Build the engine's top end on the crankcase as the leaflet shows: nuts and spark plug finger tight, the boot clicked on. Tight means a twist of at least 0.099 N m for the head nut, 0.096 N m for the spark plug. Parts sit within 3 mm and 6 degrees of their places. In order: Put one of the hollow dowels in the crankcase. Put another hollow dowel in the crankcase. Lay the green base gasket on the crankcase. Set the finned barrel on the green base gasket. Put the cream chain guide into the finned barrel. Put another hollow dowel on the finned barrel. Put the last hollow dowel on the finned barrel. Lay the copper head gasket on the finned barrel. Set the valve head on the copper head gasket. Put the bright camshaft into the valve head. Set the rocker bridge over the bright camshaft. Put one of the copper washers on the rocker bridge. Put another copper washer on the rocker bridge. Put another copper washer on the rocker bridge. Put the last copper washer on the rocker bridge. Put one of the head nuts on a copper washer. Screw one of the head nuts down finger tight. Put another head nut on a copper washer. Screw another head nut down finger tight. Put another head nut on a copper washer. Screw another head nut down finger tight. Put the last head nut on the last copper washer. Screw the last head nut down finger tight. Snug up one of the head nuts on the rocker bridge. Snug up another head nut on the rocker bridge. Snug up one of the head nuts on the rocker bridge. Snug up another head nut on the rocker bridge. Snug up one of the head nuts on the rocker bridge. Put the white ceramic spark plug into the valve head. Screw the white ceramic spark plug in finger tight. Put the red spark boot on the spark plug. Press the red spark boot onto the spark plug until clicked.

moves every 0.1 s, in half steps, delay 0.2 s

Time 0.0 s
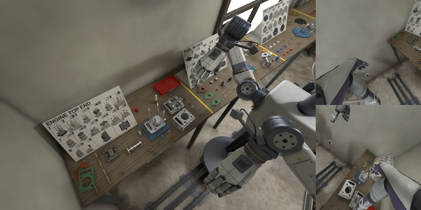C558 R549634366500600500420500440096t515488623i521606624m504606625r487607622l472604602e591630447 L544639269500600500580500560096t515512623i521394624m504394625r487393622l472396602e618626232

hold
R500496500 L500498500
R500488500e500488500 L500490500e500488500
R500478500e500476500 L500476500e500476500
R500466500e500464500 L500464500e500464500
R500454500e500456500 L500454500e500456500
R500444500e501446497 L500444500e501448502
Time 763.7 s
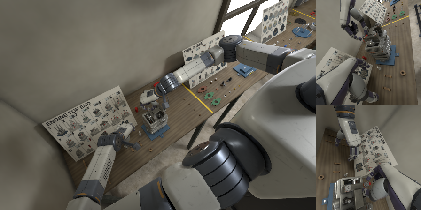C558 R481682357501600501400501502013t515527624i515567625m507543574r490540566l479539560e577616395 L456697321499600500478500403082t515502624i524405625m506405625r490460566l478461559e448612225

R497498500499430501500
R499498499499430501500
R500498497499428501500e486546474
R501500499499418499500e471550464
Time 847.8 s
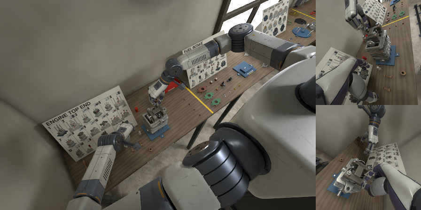C558 R493683368500600501412501452000t526539624i521561624m507544574r490540566l479539560e586607402 L456697321499600500478500403082t515502624i524405625m506405625r490460566l478461559e448612225

hold
hold
hold
Rt499489500i500507500
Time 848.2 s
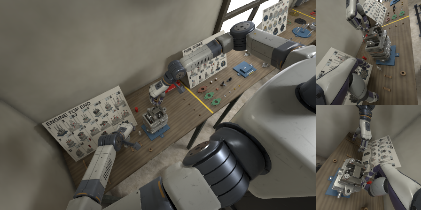C558 R493683369500600501406500466000t527539624i521560623m507544574r490540566l479539560e587606403 L456697321499600500478500403082t515502624i524405625m506405625r490460566l478461559e448612225

Rt499488499i499507499
Rt499488499i498507499
Rt499484499i499507499
Rt498494501i501507502
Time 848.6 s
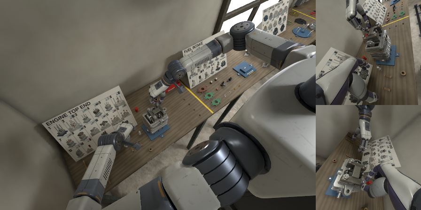C558 R492683368500600500406500466005t527533623i520562622m507544574r490540566l479539560e587606403 L456697321499600500478500403082t515502624i524405625m506405625r490460566l478461559e448612225

Rt497499502i502501502
Rt497504502i501497502
Ri501497501
Ri500500501
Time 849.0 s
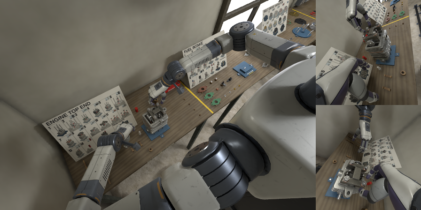C558 R492683368500600500406500466020t525522624i520570623m507544574r490540566l479539560e587606403 L456697321500600500478500403082t515502624i524405625m506405625r490460566l478461559e448612225

Ri500501501
Rt499500500
Ri500500501
hold
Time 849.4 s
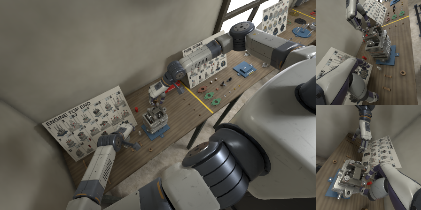C558 R492683368500600500406500466016t523525625i521568625m507544574r490540566l479539560e587606403 L456697321500600500478500403082t515502624i524405625m506405625r490460566l478461559e448612225

hold
R500498500500494500500
R500498500500490500500e496490501
R503498500500488500500e496490501
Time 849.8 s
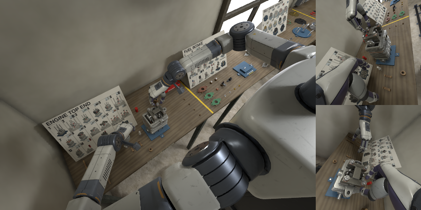C558 R492683368500600500406500466016t523525625i521568626m507544574r490540566l479539560e587606403 L456697321500600500478500403082t515502624i524405625m506405625r490460566l478461559e448612225

R503500500500488500500e497494500
hold
R500500500500496500500
hold
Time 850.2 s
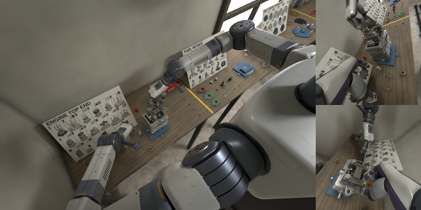C558 R493683368500600500409500459016t523525625i521568626m507544574r490540566l479539560e587605403 L456697321500600500478500403082t515502624i524405625m506405625r490460566l478461559e448612225

hold
Rt498508500i500493500
Rt499523496i500486496
Rt500524495i500486496
Rt502520494i500486495
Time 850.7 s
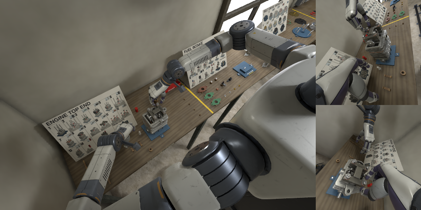C558 R493683368500600500409500458014t522527625i521566626m507544574r490540566l479539560e586605403 L456697321500600500478500403082t515502624i524405625m506405625r490460566l478461559e448612225

Rt503527489i500486495
Rt503529486
hold
Rt504527487i498485494
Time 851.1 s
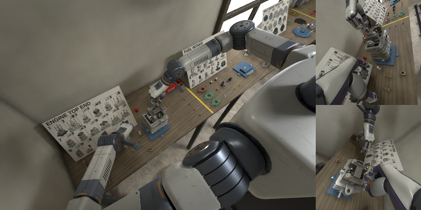C558 R493683368500600500409500458000t521538624i522561625m507544574r490540566l479539560e587605403 L456697321500600500478500403082t515502624i524405625m506405625r490460566l478461559e448612225

Rt505525488i498483493
hold
hold
hold
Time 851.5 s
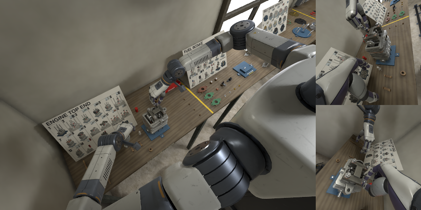C558 R493683368500600500409500458000t523540624i524562625m507544574r490540566l479539560e587605403 L456697321499600500478500403082t515502624i524405625m506405625r490460566l478461559e448612225

hold
R500500494500518500500
R503502494500538500500
R503500494500552500500
R500500494500550500500
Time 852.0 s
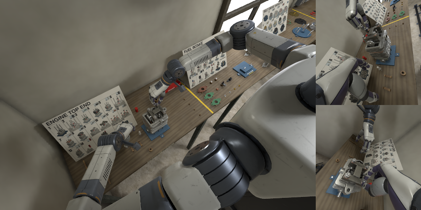C558 R493683368500600500408500461000t524540624i525562625m507544574r490540566l479539560e587605403 L456697321499600500478500403082t515502624i524405625m506405625r490460566l478461559e448612225

R499500496500534500500
hold
R497500497500504500500
hold
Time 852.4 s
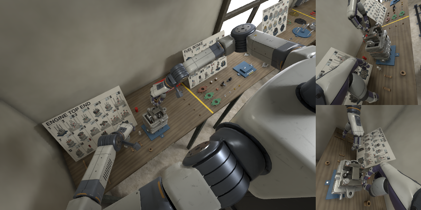C558 R494683368500600500401500488000t520540624i525562625m507544574r490540566l479539560e590609403 L456697321499600500478500403082t515502624i524405625m506405625r490460566l478461559e448612225

hold
R497500497500520500500
R499500496500536500500
R499500496499534501500
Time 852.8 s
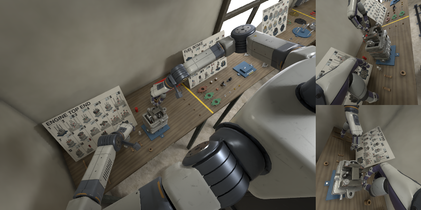C558 R494683368500600500400500491000t520540624i526562625m507544574r490540566l479539560e590609403 L456697321499600500478500403082t515502624i524405625m506405625r490460566l478461559e448612225

hold
hold
hold
R497502497501524499500
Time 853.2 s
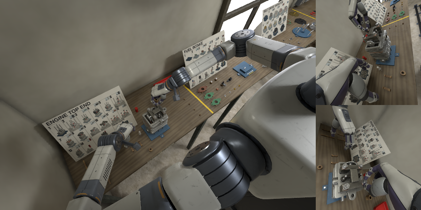C558 R494683368500600500400500508000t518541623i526562625m507544574r490540566l479539560e591614401 L456697321499600500478500403082t515502624i524405625m506405625r490460566l478461559e448612225

R499500499500544500500e490528487
R497500497500540500500
hold
hold
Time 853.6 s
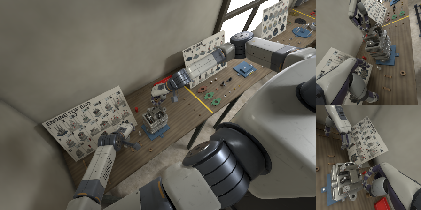C558 R494683368500600500402500521000t517541623i526562625m507544574r490540566l479539560e591617400 L456697321499600500478500403082t515502624i524405625m506405625r490460566l478461559e448612225

hold
hold
Rt509485501i500507500
Rt512485500
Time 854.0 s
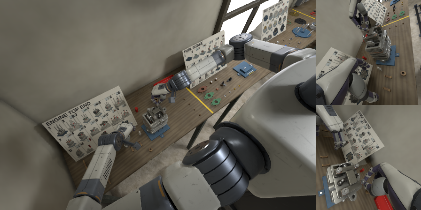C558 R495683369500600500405500530000t518544622i525560624m507544574r490540566l479539560e590618400 L456697322499600500478500403082t515502624i524405625m506405625r490460566l478461559e448612225

Rt513486499i500507499
R499500496t510483498i501507499
Rt498492501i499503501
Rt493498502i497500501
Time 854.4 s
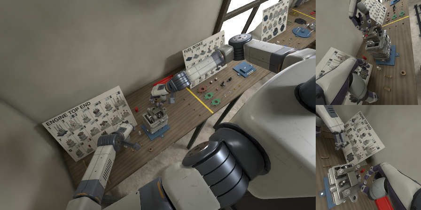C558 R494683367500600500404500529009t529531622i525566624m507544574r490540566l479539560e590618400 L456697321500600500478500403082t515502624i524405625m506405625r490460566l478461559e448612225

Rt492503502i497497501
Ri498498501
Rt498501501
Rt499501501
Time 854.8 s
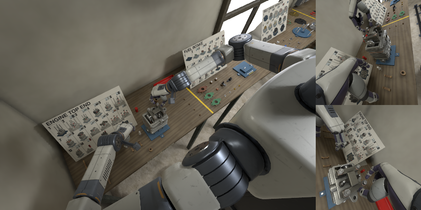C558 R494683367500600500404500529018t526523624i523569624m507544574r490540566l479539560e590618400 L456697321500600500478500403082t515502624i524405625m506405625r490460566l478461559e448612225

Ri499500500
hold
hold
hold
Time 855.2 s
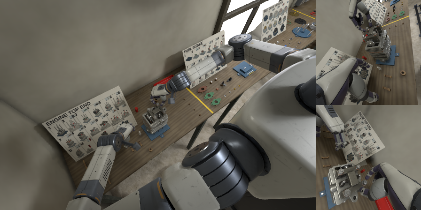C558 R494683367500600500404500529016t523525625i521567625m507544574r490540566l479539560e590618400 L456697321500600500478500403082t515502624i524405625m506405625r490460566l478461559e448612225

hold
R499502499
hold
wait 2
R500490503
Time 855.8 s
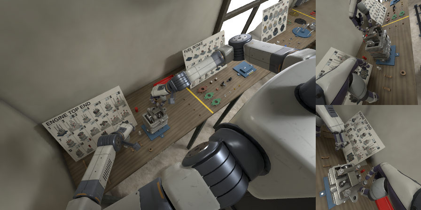C558 R494683367500600500404500529016t523525625i521567625m507544574r490540566l479539560e590618400 L456697321500600500478500403082t515502624i524405625m506405625r490460566l478461559e448612225

R500480503
R500470500500496500500
R502470493500490500500
R506476489500480500500
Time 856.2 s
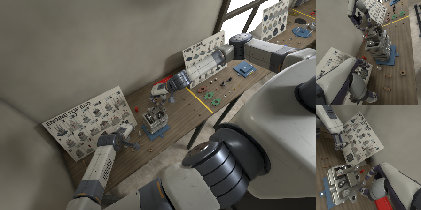C558 R494681368500600500404500529016t523525625i521567625m507544574r490540566l479539560e590617400 L456697321500600500478500403082t515502624i524405625m506405625r490460566l478461559e448612225

R507488485500474500500
R510498485500468500500
R510500482500464500500
R510500482500460500500e504470510
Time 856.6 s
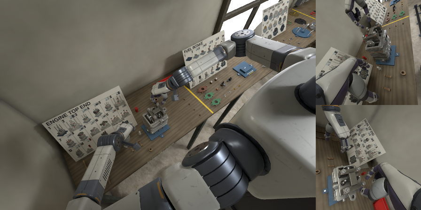C558 R495677366500600500402500519016t523525625i521567625m507544574r490540566l479539560e591614402 L456697321500600500478500403082t515502624i524405625m506405625r490460566l478461559e448612225

R509500480500460500500
R510498482500460500500
R513500482500462500500
R513500482499462499500
